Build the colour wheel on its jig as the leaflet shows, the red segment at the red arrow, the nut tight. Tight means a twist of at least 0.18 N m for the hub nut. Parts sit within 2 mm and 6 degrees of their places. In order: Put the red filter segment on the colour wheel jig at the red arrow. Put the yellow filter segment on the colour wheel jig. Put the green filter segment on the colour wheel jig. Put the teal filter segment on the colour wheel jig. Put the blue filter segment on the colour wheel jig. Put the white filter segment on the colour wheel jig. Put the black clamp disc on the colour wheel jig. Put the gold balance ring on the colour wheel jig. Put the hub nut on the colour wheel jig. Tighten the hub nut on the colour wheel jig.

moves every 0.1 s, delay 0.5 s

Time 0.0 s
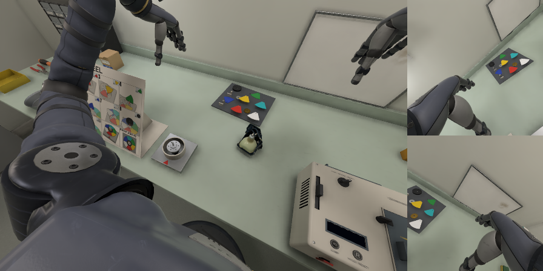C553 R594550339500600500556500583096t515488623i521606624m504606625r487607622l472604602e613536253 L473558375500600500444500417096t515512623i521394624m504394625r487393622l472396602e407566333 E534553

hold
R500499500 L500498500
R500495500e500495500 L500495500e500495500
R500489500e500489500 L500490500e499489499
R500484499e500484500 L500485499e499484499
R500481499e500481500 L500480499e500481500
R500477499e500478500 L500476499e502478502
R500474500e499476501 L500474500e503477503
R500476500e499478500 L500476500e502479502
R500480500e500481500 L500481500e501481501
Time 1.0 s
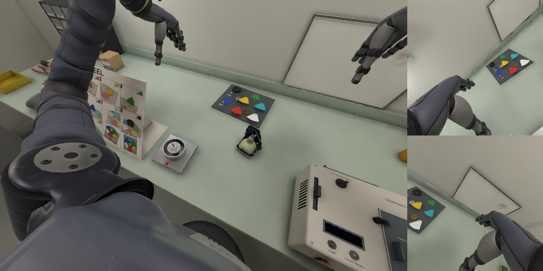C553 R594550339500600500556500583096t515488623i521606624m504606625r487607622l472604602e613537253 L473558375500600500444500417096t515512623i521394624m504394625r487393622l472396602e407567333 E534553

R500481500e500481500 L500481500e500481500
R500480500e500480500 L500479500e500480500
R500480500e500480500 L500480500e500480500
R500481499e500481500 L500481499e500481500
R500481499e500481500 L500481499e500481500
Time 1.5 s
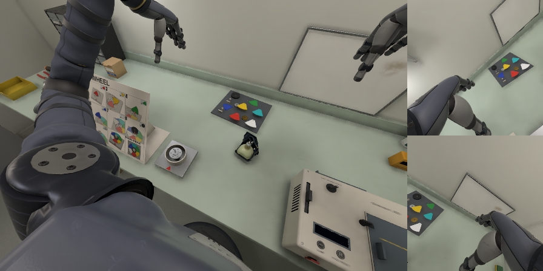C553 R594548339500600500556500583096t515488623i521606624m504606625r487607622l472604602e613536253 L473556375500600500444500417096t515512623i521394624m504394625r487393622l472396602e408566334 E534553

R500481500e500481500 L500481500e500481500
R500481500e500481500 L500481500e500481500
R500482500e500482500 L500481500e500481500
R500482500e500482500 L500481500e500482500
R500481500e500481500 L500482500e500482500
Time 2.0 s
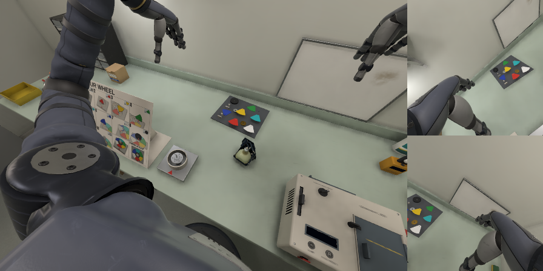C553 R594548339500600500556500583096t515488623i521606624m504606625r487607622l472604602e613536253 L473556375500600500444500417096t515512623i521394624m504394625r487393622l472396602e408566334 E534553

R500482500e500482500 L501482500e499482499
R500481499e500481500 L500481499e500481500
R500482499e500482500 L500481499e500482500
R500481499e500482500 L500482500e500482500
R500482500e500482500 L500482500e500482500
